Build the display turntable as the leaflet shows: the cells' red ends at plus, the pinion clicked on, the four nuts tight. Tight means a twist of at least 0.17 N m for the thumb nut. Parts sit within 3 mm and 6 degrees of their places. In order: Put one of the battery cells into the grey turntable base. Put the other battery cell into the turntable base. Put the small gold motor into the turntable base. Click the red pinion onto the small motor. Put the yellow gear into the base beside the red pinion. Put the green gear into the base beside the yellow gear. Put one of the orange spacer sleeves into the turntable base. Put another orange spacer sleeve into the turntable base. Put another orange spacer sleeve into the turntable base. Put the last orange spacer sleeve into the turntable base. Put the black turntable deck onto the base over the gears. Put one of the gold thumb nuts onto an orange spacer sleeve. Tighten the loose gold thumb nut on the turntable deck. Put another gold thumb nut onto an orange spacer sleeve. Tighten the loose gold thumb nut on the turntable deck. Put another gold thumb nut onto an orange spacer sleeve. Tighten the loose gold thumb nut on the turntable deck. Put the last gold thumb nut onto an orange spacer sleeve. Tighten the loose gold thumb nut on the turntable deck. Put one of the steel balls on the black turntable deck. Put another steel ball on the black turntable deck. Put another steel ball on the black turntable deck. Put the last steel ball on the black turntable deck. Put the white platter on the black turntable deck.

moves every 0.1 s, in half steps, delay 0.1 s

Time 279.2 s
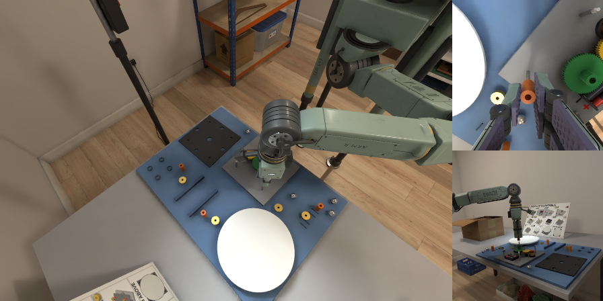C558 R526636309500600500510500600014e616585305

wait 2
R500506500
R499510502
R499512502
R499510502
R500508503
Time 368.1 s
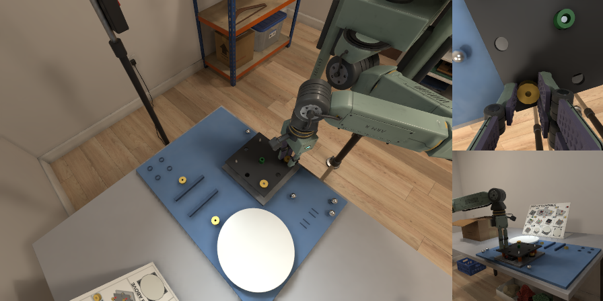C558 R547643330500600499483501598023e634595308

R499502502501618498500e497504498
R499502502500620500500e502496501
R500500503502616501500
R500500503500616500500e502498501
R500500503501616498500e498500499
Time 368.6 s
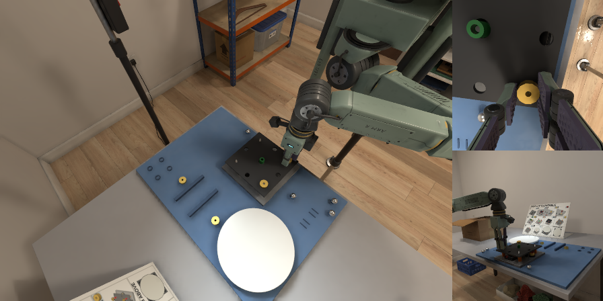C558 R547643330500600500576500565023e634596308

R500500503500618500500e498506499
R499500502501618498500e500504497
R499500502501618498500e498508496
R499500502500620500500e502494501
R499500502500618500500e498502499
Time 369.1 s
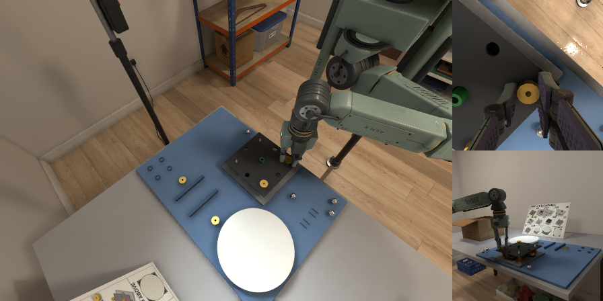C558 R547643330500600500594500467023e633596308

R498500499500618500500e502494501
R498500499500618500500e500500500
R498500499500618500500
R498500499500610500500
R498500499502572501500
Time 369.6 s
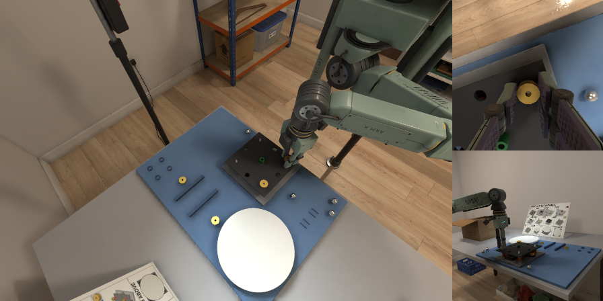C558 R547643330501600500519500402023e632599307

R498500499500528503500
hold
R498500499500500500500
hold
R498500499500496500515
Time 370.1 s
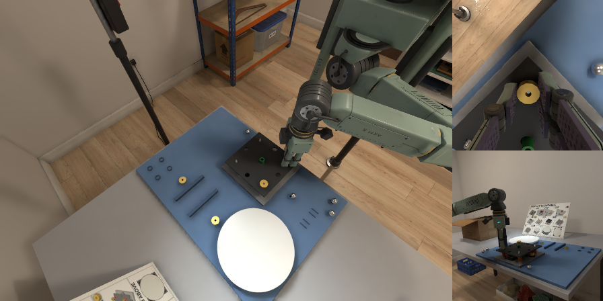C558 R547643330500600500497500400023e632601307

R498500499499476502508e505486504
R500500500499452502500
R500500500500424500500
R500500500500404500500
R500500500500392500500
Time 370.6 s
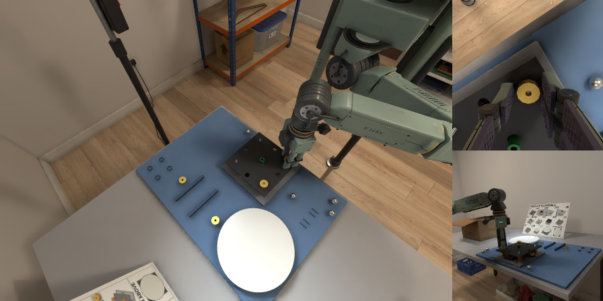C558 R547643330500600500536500407031e634595308

R500500500500388500500
R497500500500386500500e509448515
R499500502502390501500
R500498500500388500500
R501498498500388500500
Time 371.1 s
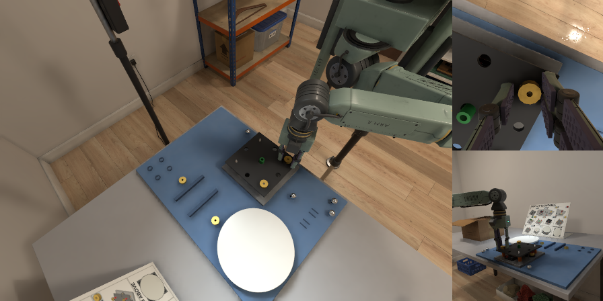C558 R547643330500600500598500479031e635583312

R501498498500390500500e506472512
R503500500500388500500e505488507
R502500501499388502500e503506500
R500502500500388500500e503502500
R500502500500386500500e500506497
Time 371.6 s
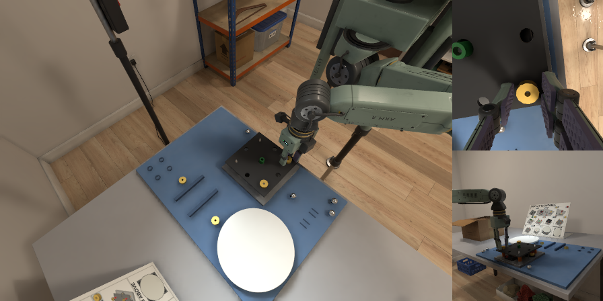C558 R547643330500600500572500569031e636580314

R498500499500386500500e498500499
R500500500500390500500e502492504
R500500500500388500500e502496501
R500500500500388500500e502496501
R497498500500388500500e500504497
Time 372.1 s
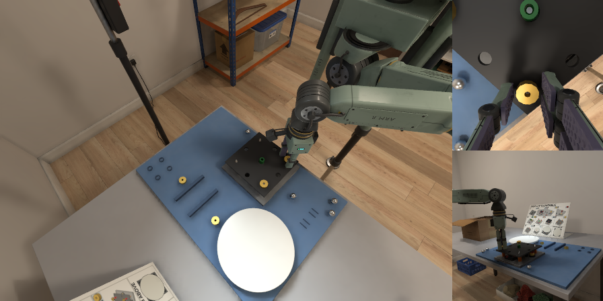C558 R547643330500600500481500598031e636579314

R500498500500390500500e502500501
R500498500500390500500e501504498
R502500501500390500500e502498501
R500500500500388500500e498504499
R500500500500388500500e499498502
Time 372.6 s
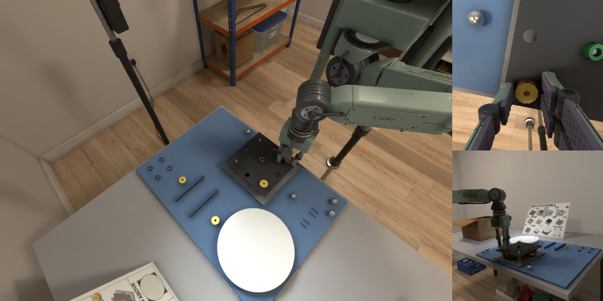C558 R547643330500600500408500538031e636579314

R500500500500390500500e498504499
R500500500500388500500e500498500
R500500500500388500500e500506497
R500500500500388500500
R502502501500394500500e500472513
